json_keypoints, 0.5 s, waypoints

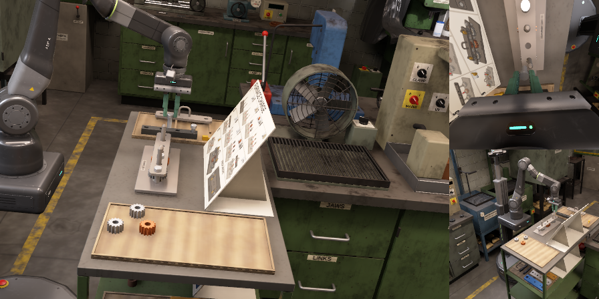R 499 95 163, 0 0 -100, -100 -1 0, 21. Base. Camera 540 -1416 737, 9 91 -41, 99 -3 13
{"arm": {"points": [498.7, 94.6, 282.5, 519.3, 94.8, 162.5, 478.5, 94.5, 162.5]}, "base": [0.0, 0.0, 0.000]}

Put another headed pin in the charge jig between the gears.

{"arm": {"points": [487.3, 47.8, 260.5, 503.2, 47.4, 140.5, 471.3, 46.7, 140.5]}, "base": [0.1, -0.2, 0.000]}
